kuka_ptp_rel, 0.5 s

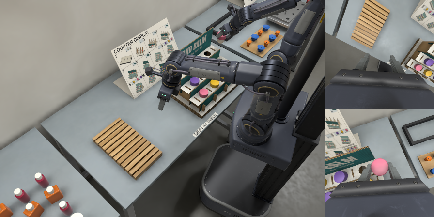R joints 21 -6 27 129 -59 41 72, 397 -292 263, 50 -29 -82, -49 -87 0, 48. L joints -11 4 -17 95 -20 68 6, 433 335 328, 20 3 -98, 15 -99 0, 61. Torso joints 582. Base. Camera 97 983 1183, 29 -56 -78, -89 -46 0

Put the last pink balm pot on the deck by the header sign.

R: PTP_REL {A1 -7.43, A2 17.19, A3 5.89, A4 -3.39, A5 -14.42, A6 10.21, A7 22.83}
R: GRIP(37.8)
L: PTP_REL {A1 -0.03, A2 -0.21, A3 0.02, A4 0.17, A5 -0.07, A6 -0.01, A7 0.04}
